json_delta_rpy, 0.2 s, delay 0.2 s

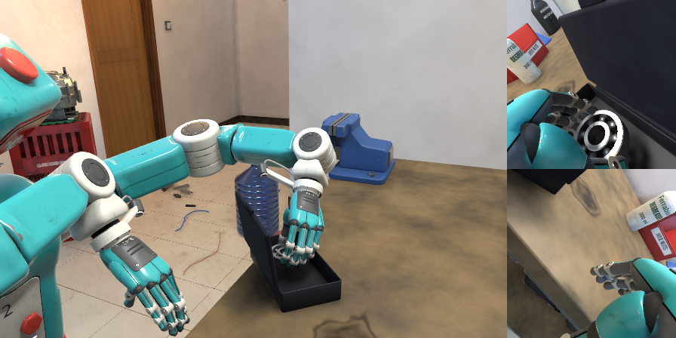R 296 51 44, 0 0 -100, 100 0 0, 63, tips 10 -8 81, 14 69 82, 3 70 83, -8 70 80, -19 69 68. L 376 237 37, -28 -30 -91, -53 84 -11, 41, tips 10 -6 82, 13 -56 83, 2 -57 83, -8 -54 80, -18 -52 72. Camera 585 -243 347, -44 84 -33, 89 45 -4

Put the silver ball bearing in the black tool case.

{"left": {"position": {"x": 0.8, "y": -0.5, "z": -5.1}, "grip": 0.41}}
